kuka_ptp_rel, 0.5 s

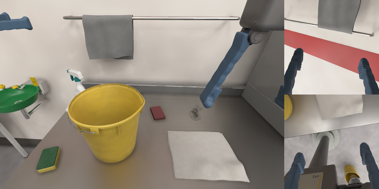R joints 133 43 -79 112 -100 144 -155, 315 -171 426, 0 0 -100, 0 -100 0, 124. L joints 82 91 -51 106 -66 34 148, 560 431 532, 88 -48 4, 48 88 6, 124. Head 3 33. Camera 109 5 567, 83 5 -55, 6 -100 0

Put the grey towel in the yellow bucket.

L: PTP_REL {A1 19.17, A2 -15.25, A3 -22.20, A4 -5.21, A5 -15.50, A6 1.57, A7 -16.62}
